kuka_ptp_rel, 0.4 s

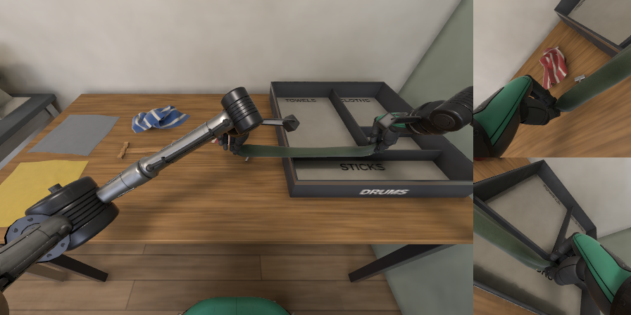R joints 41 80 -40 110 56 -60 31, 505 -398 155, 0 -14 -99, 100 0 0, 0, tips 15 39 124, 23 51 126, 3 50 124, -13 47 122, -27 49 109. L joints 56 15 -59 103 16 -103 55, 503 2 152, 0 14 -99, -100 0 0, 0, tips 16 -39 125, 23 -53 126, 5 -48 125, -13 -47 122, -27 -49 109. Torso joints 282. Base. Head 0 43. Camera 120 -1 535, 67 0 -74, 0 -100 0

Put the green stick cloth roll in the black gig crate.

L: GRIP(0.1)
SET_base({forward 0.0, left -9.1, turn_left -0.01})
